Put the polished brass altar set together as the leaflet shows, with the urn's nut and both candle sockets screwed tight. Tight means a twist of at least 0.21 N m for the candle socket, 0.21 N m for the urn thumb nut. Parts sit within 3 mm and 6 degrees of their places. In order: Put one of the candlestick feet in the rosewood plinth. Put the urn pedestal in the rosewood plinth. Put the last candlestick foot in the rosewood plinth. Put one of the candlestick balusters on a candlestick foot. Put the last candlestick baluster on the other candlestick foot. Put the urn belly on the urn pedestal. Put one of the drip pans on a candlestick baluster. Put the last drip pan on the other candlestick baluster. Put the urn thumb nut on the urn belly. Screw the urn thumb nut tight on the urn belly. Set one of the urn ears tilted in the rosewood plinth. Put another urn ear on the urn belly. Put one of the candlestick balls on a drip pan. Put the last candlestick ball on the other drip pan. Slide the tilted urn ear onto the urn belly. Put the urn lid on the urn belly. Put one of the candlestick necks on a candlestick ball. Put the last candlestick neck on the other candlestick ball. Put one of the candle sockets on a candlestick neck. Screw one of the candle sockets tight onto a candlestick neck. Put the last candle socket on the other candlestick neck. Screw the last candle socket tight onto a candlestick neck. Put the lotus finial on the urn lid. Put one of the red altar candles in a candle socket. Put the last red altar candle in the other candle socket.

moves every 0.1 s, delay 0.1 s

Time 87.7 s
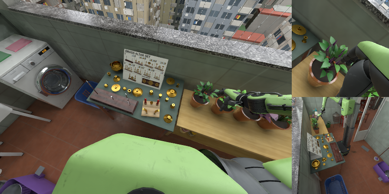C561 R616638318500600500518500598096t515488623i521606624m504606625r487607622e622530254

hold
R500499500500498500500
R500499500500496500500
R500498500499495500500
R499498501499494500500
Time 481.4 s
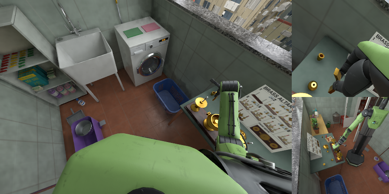C561 R626650336503600500587497549001t516536624i516560625m507545563r489543555e588617252

R499500501 B500500488
R499500502
R499499501
hold
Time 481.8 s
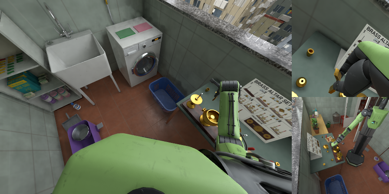C561 R626650336503600500587498549001t515536624i516560625m507545563r489543555e587617252

hold
hold
R499490499500502500500
R497482498500503500500
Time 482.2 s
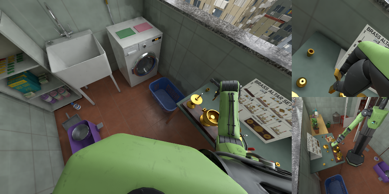C561 R626650336503600500587498549001t515536624i516560625m507545563r489543555e588617252

R490482491501504500500
R483490481501504501500
R478505474501502501500t507538479
R476519472501499501500
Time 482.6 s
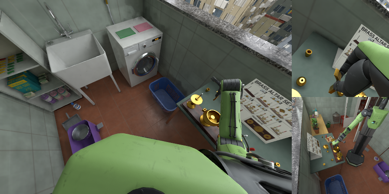C561 R622644332502600501590497545001t514536624i516560625m507545563r489543555e588617249

R480529478501496501500
R487531485500494501500
R493529493500494501500
R496524497500495500500
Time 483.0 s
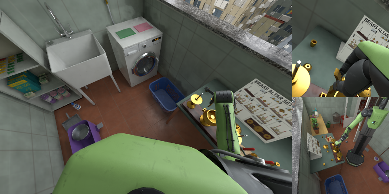C561 R615654323501600502587498549001t515536624i516560625m507545563r489543555e586621237

R498514499500497500500
hold
hold
hold
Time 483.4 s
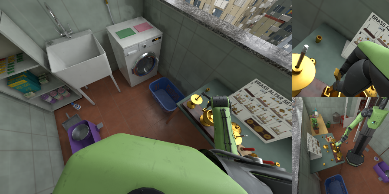C561 R614661322501600502585498553001t515536624i516560625m507545563r489543555e584622234

R499502501
R499504501501499500500
R500505501
R500505500500500500500
R500504500
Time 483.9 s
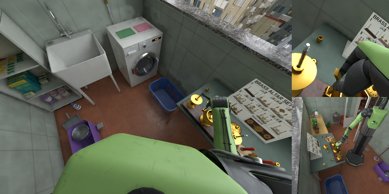C561 R614662322501600503584498553001t515536624i516560625m507545563r489543555e584623233

R500504500500500500500
R500505500
R500504500
R500502500500500500500
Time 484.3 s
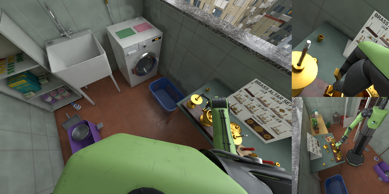C561 R614664322500600503584498554001t515536624i516560625m507545563r489543555e583623233

hold
hold
R500497499
R500493499
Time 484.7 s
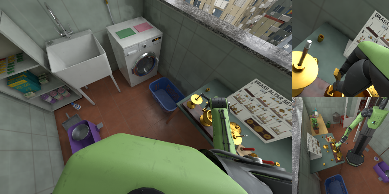C561 R614664322500600503584498554001t515536624i516560625m507545563r489543555e583623233

R500493500
R499495500500500500500
R499499500
R500503500
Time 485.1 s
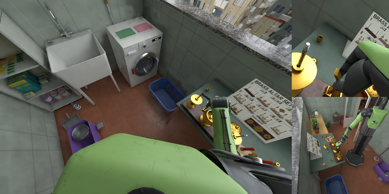C561 R614662322500600503585498553001t515536624i516560625m507545563r489543555e584623233

R500505500
R500505499
R500504499
R500503500
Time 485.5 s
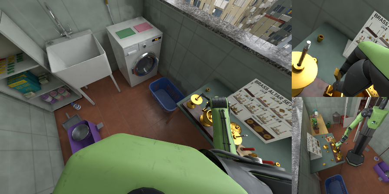C561 R614664322500600503584498554001t515536624i516560625m507545563r489543555e583623233

R500502500
R500502500
hold
hold
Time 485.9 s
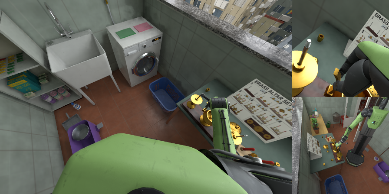C561 R614664322500600503584498554001t515536624i516560625m507545563r489543555e583623233

R500497500
R500493500
R500492500
R500495500
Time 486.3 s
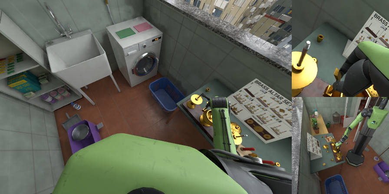C561 R614663322500600503585498553001t515536624i516560625m507545563r489543555e583623233

R500500500
R500503501
R500505501
R500505500
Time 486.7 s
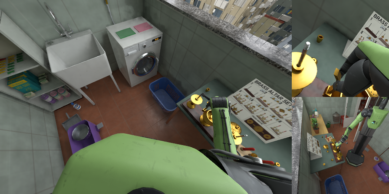C561 R614663322500600503585498553001t515536624i516560625m507545563r489543555e584623233

R500504500
R500503500
R500502500
R500501500500500500500
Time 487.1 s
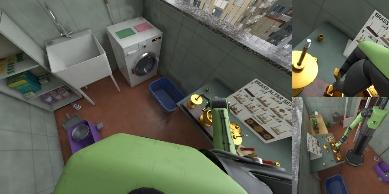C561 R614664322500600503584499554001t515536624i516560625m507545563r489543555e583623233

hold
hold
R500503500
R501507500
R501509500500500501500
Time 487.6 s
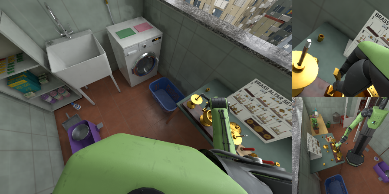C561 R614665322500600503584498554001t516536624i516560625m507545563r489543555e583623233

R501511498t506537480
R501511497t506535481i510457473
hold
Rt504533482i510456472
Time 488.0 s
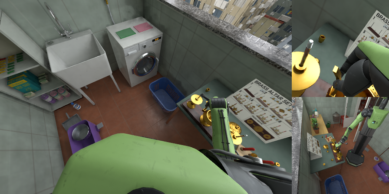C561 R614666323499600505584498554000t517538623i515562625m507545563r489543555e583623234

hold
R502508495
R501504496
R501500498
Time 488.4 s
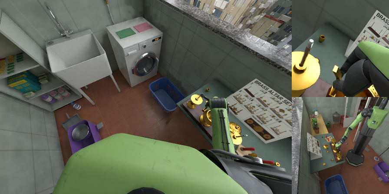C561 R614666323499600504584498554000t517538623i515562625m507545563r489543555e583623234

R501498499
R500496500
R499494500
R499493500500500500500
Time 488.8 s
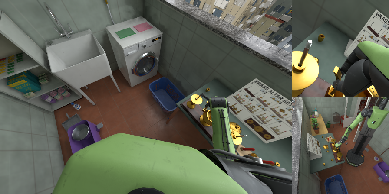C561 R614665323499600503585499553000t517538623i515562625m507545563r489543555e583623234

hold
R500498500
R500499500500500500500
hold
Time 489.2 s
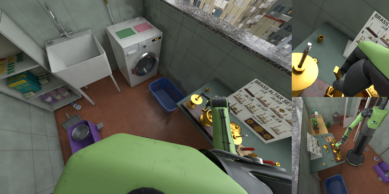C561 R614663323500600503585499553000t517538623i515562625m507545563r489543555e583623234

R500500500
Rt503533482
hold
R500500499501499500500
R500500499501499499500
R500500499502499499500
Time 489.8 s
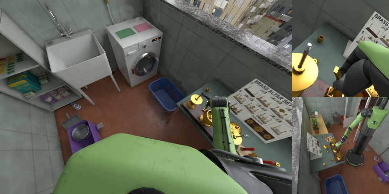C561 R614663323500600503584498554000t517538623i515562625m507545563r489543555e583623234

R499500499
R499500499502499499500
R500500499
R500500499501499499500
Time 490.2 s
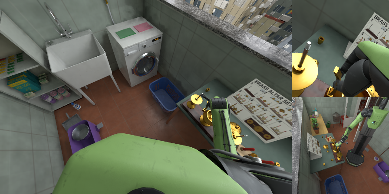C561 R614663322501600506584496555000t517538623i515562625m507545563r489543555e584623232

R499500499501499499500t502533483i510456472
R499500499502499499500
R500500499502499499500
R500500499502499499500
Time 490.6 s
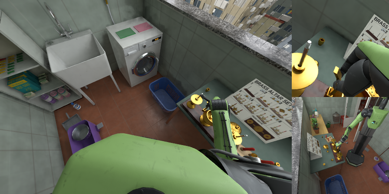C561 R614663322502600508583494556001t516537623i515561625m507545563r489543555e584622230

R499500499501499499500
R499500499501499499500t505535482
R499499499502499499500
hold
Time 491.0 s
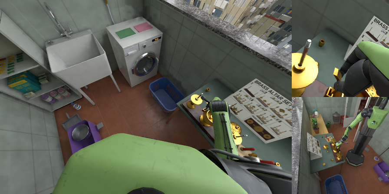C561 R614663322502599510582492557001t514537623i516561625m507545563r489543555e584622228

R499500499501499500500
R499500499501499500500
R499500499501499500500
hold
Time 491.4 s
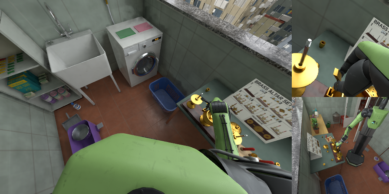C561 R613663321503599512581491558001t514537623i516561625m507545563r489543555e585622227

hold
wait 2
R500500500500501501500
R500500500500502501500t507535482
R500499501500502501500
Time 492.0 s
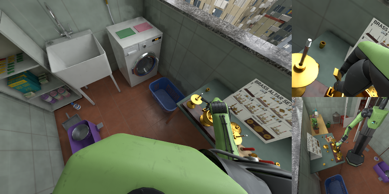C561 R613663321503599513581491558001t514537623i516561625m507545563r489543555e585622226

hold
R500500500500502501500
R500500500
R500500500500502501500
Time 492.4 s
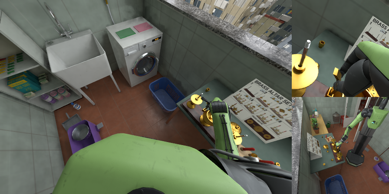C561 R613663321502599512582492556001t515537623i516561625m507545563r489543555e584622227

hold
R500499500499502501500
R500499501
R500499501500502501500
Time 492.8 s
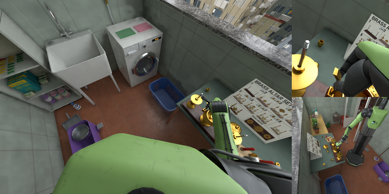C561 R613663321501599512584493554001t515537623i516561625m507545563r489543555e584622228

hold
R500499500500502501500
hold
R500500500500502501500
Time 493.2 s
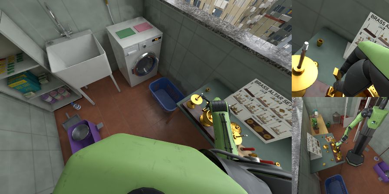C561 R613663322500599512585494552001t515537623i516561625m507545563r489543555e584622229

R500500500
R500500501500501501500
R500499500499502501500
R500499500
